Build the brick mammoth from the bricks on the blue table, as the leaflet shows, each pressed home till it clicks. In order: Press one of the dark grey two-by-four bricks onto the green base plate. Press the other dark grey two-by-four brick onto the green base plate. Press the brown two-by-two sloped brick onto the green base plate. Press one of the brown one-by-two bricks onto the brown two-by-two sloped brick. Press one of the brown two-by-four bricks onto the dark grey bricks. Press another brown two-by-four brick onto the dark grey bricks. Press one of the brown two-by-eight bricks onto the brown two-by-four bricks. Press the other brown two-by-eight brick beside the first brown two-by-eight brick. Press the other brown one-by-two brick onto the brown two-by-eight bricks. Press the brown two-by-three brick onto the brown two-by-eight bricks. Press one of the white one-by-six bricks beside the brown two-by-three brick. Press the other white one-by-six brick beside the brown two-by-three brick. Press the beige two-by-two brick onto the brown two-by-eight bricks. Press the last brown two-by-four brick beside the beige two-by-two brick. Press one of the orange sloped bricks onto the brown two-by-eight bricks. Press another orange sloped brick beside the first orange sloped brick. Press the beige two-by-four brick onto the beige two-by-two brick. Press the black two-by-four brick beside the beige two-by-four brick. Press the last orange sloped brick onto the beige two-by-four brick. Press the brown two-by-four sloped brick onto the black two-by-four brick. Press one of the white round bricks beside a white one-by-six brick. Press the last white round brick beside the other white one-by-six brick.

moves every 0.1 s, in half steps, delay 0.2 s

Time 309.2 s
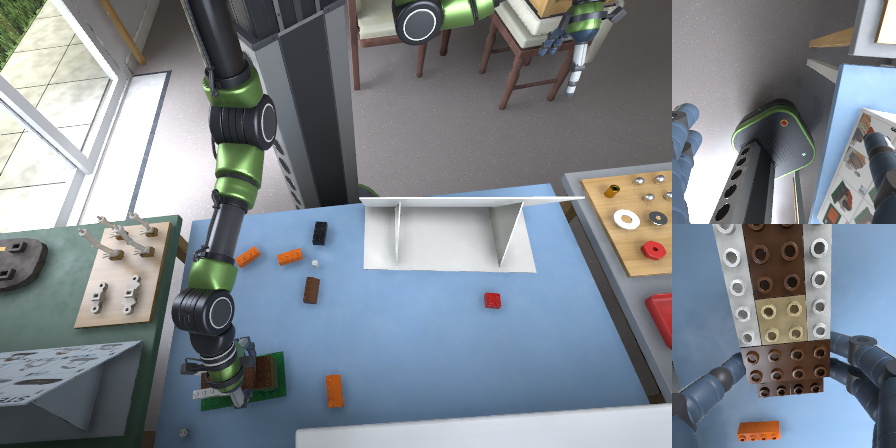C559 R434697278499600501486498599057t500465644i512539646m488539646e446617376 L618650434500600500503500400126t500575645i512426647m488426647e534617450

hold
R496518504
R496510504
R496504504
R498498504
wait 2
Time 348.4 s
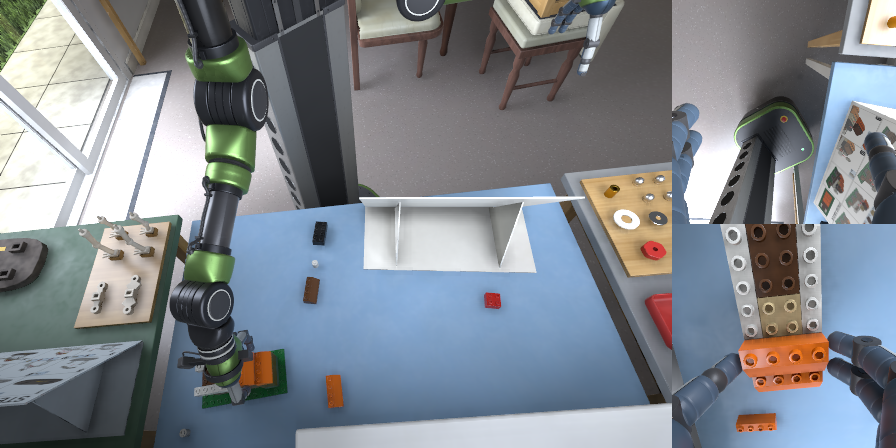C559 R434693280498600501486499599066t500459644i512542646m488542646e446603375 L617635433500600500503500400126t500575645i512426647m488426647e534603450

hold
hold
R498490500
R498480500
R498468502
R496462504
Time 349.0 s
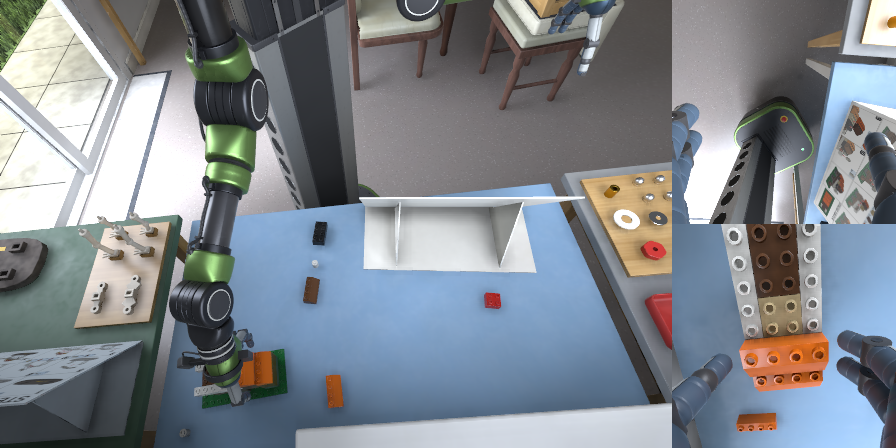C559 R434692280498600501486499599084t500449645i512550646m488550646e446603375 L617635433500600500503500400126t500575645i512426647m488426647e534603450

R493452510498496500500
R485448521500494500500
R470452540500486500500
R455460558500480500500
R438476581500474498500
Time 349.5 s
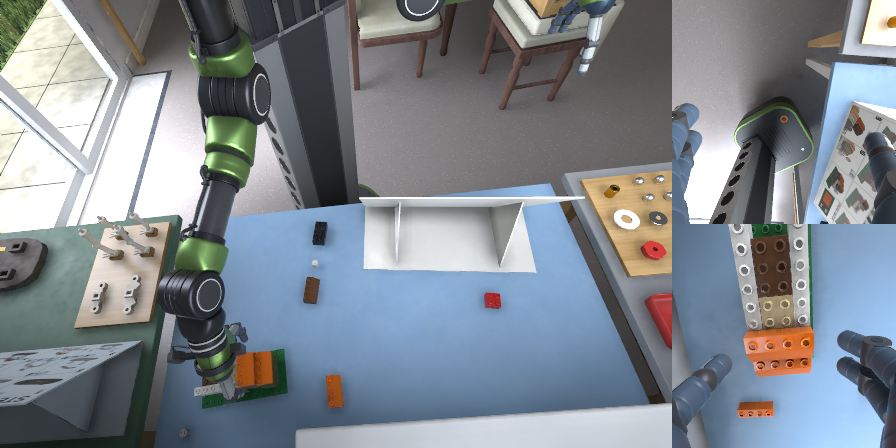C559 R433685281498600501485499599084t500449645i512550646m488550646e447603379 L617635433500600500503500400126t500575645i512426647m488426647e534603450

R427490594500470498500
R419504600500470498500
R417516602500468500500
R417528602500468500500
R419536602500470500500
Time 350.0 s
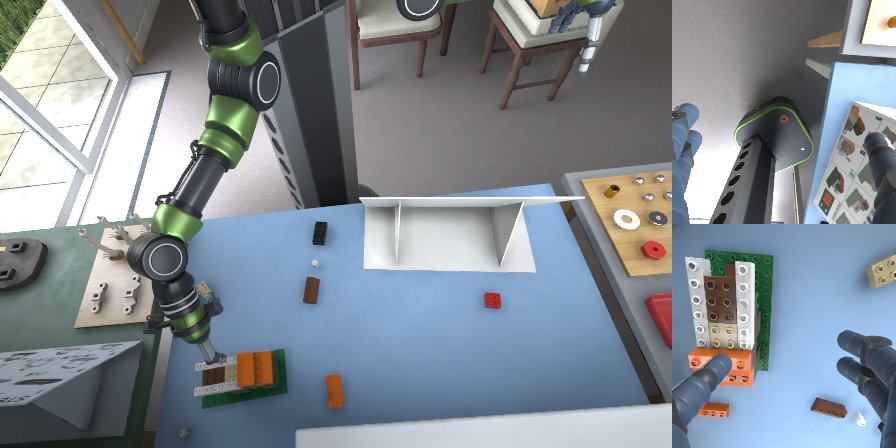C559 R421680296499600500469499595084t500449645i512550646m488550646e450603389 L617635433500600500503500400126t500575645i512426647m488426647e534603450

R419542602500470500500
R421542600500470500500
R425544594500472500500
R432548584500474500500
R445554567502480500500
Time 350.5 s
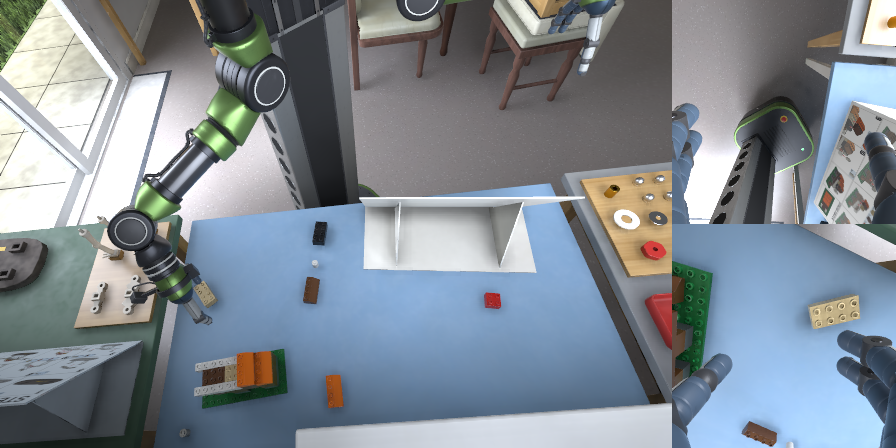C559 R404688318499600499448500585084t500449645i512550646m488550646e453603390 L617635433500600500503500400126t500575645i512426647m488426647e534603450

R460558548502484500500
R476558531
R485552519502494500500
R493546512
R496536506
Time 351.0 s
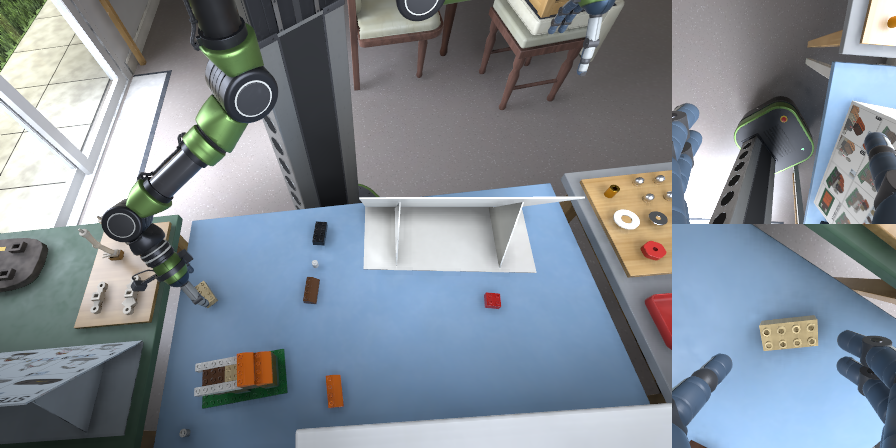C559 R395697328500600499438501579084t500449645i512550646m488550646e449603385 L617635433500600500503500400126t500575645i512426647m488426647e534603450

R500524504
hold
hold
hold
hold
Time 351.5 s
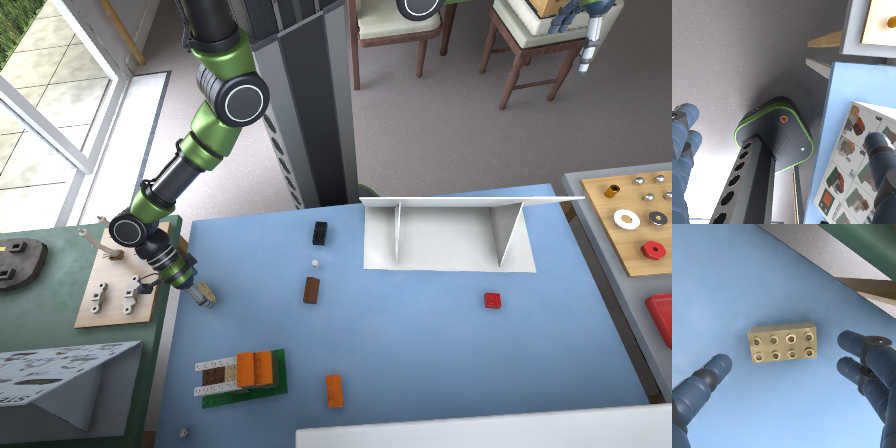C559 R394704330500600500438500578084t500449645i512550646m488550646e445603382 L617635433500600500503500400126t500575645i512426647m488426647e534603450

R500502502
R502506500
R502508500
R502512500
R500512500
R500514498
R498512498
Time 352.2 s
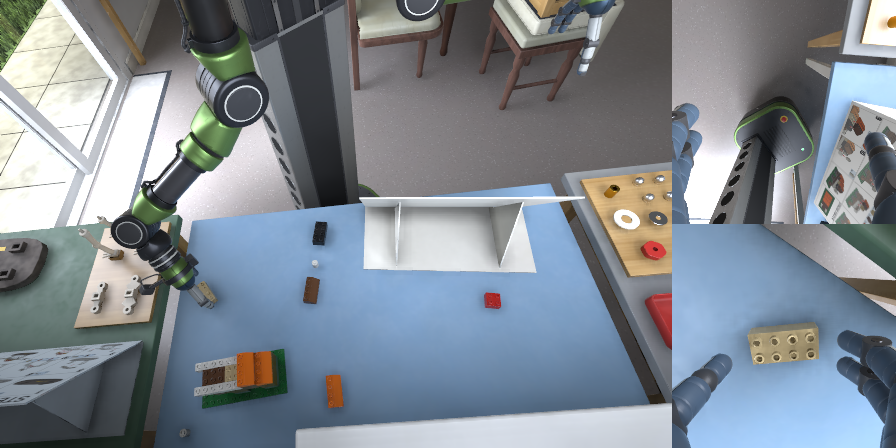C559 R395705329500600500438500578084t500449645i512550646m488550646e445603382 L617635433500600500503500400126t500575645i512426647m488426647e534603450

R498514498
R498514498
R498514498
R498514500
R500512502
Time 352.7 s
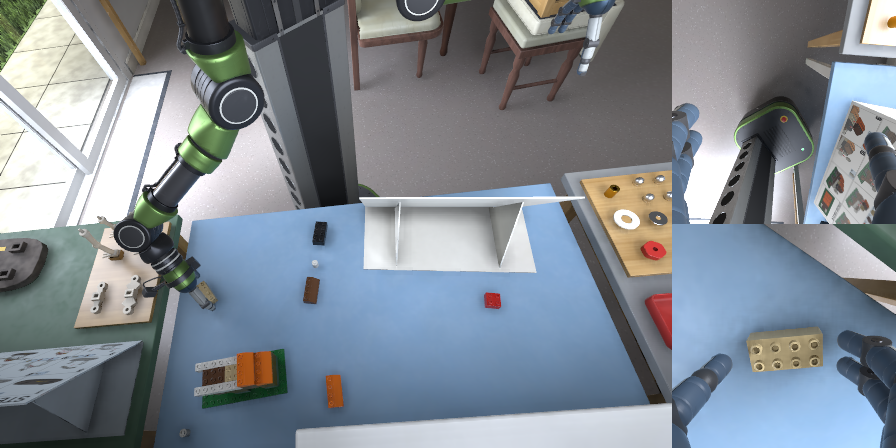C559 R395708329500600500438500578084t500449645i512550646m488550646e443603381 L617635433500600500503500400126t500575645i512426647m488426647e534603450

R500514502
R500514502
R498512502
hold
hold
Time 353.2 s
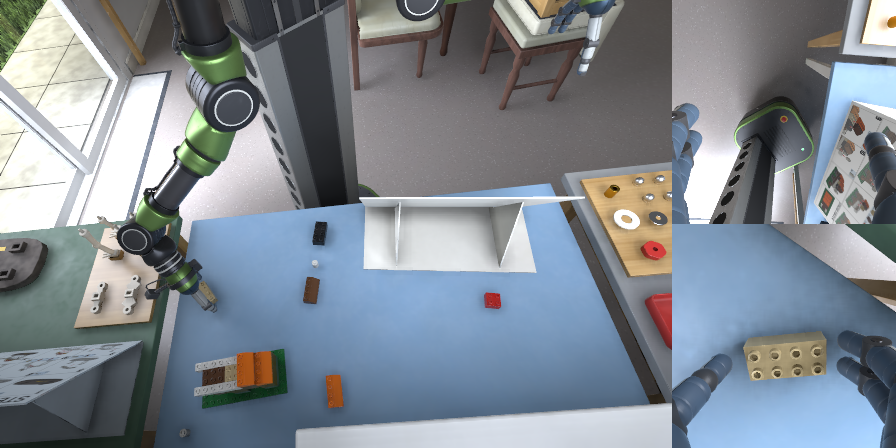C559 R395711329500600500438500578084t500449645i512550646m488550646e441603379 L617635433500600500503500400126t500575645i512426647m488426647e534603450

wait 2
Rt500505500i500495500m500495500
Rt500506500m500494500
Ri500495500
Rt500505500i500495500m500494500
Rt500505500i500495500m500494500
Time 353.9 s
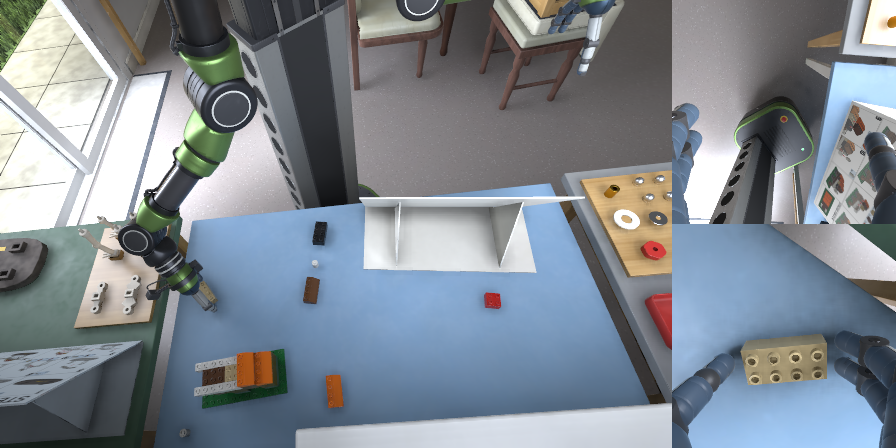C559 R394712329500600500438500578077t500453645i512547646m488547646e440603379 L617635433500600500503500400126t500575645i512426647m488426647e534603450

Rt500505500i500495500
Rt500505500i500495500m500495500
Rt500505500i500495500m500495500
Rt500505500i500495500m500495500
Rt500501500i500499500m500500501
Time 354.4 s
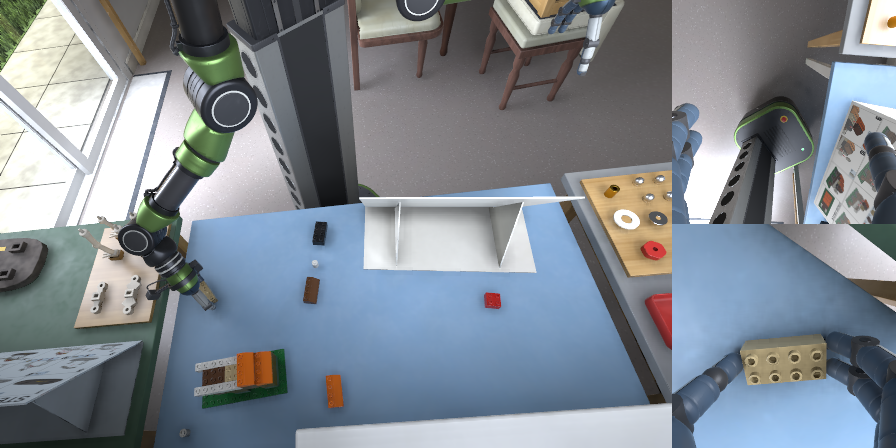C559 R394712329500600500438500578062t500460645i512540646m488539646e440603379 L617635433500600500503500400126t500575645i512426647m488426647e534603450

Rt500511498i500492499m500492499
Rt500523495i500483497m500483497
Rt500531491i500476495m500476495
R500500500t500529492m500476495
Rt500529492i500475495m500474495
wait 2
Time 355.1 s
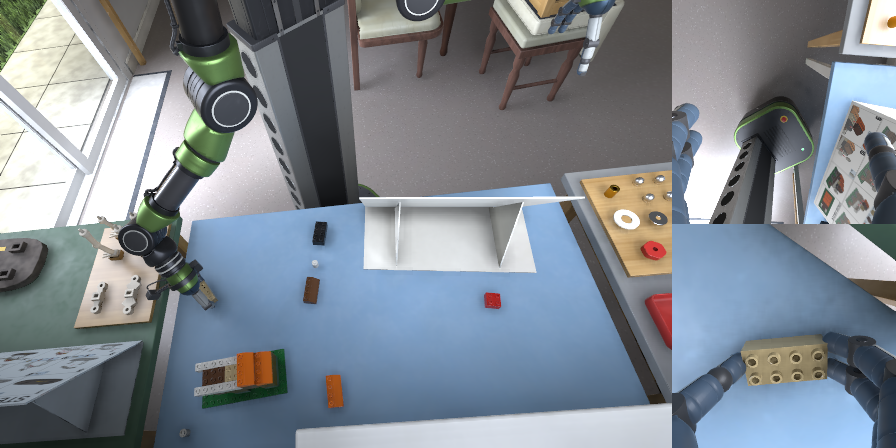C559 R394712329500600500438500578058t500464645i512538646m488538646e440603379 L617635433500600500503500400126t500575645i512426647m488426647e534603450

R500490502
R500480502
R500470502
R500462500
R502452500
R504442496
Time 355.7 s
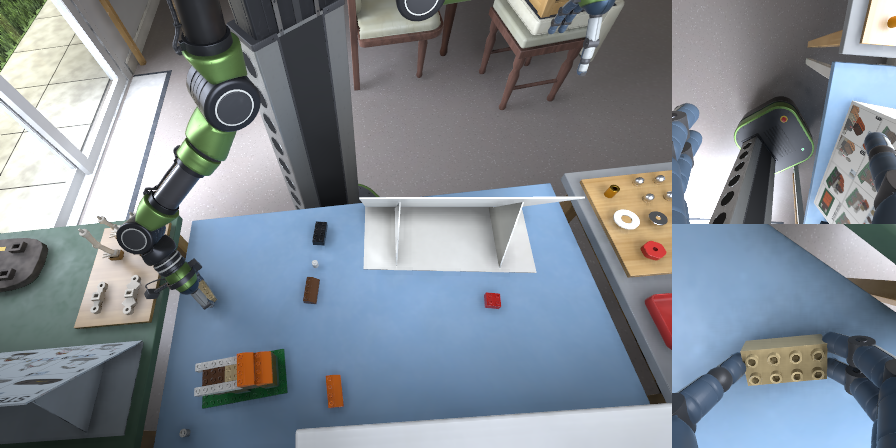C559 R395711329500600500438500578057t500463645i512538646m488538647e442603380 L617635433500600500503500400126t500575645i512426647m488426647e534603450

R509428485500504500500
R517418471500508500500
R527416450500514500500
R538420432500520500500
R548430417500524500500
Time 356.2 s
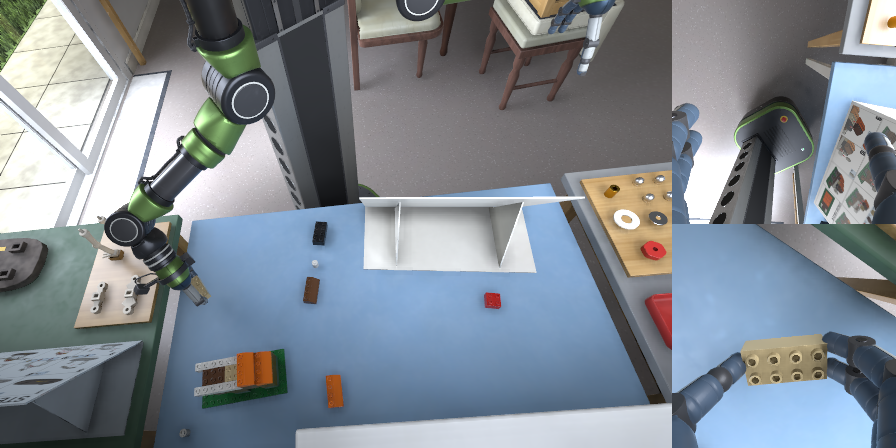C559 R395700328500600500438500579057t500463645i512538646m488538647e448603384 L617635433500600500503500400126t500575645i512426647m488426647e534603450

R553440409498526500500
R557446405498528500500
R559452405498528498500
R563460399498530498500
R565470394498532498500
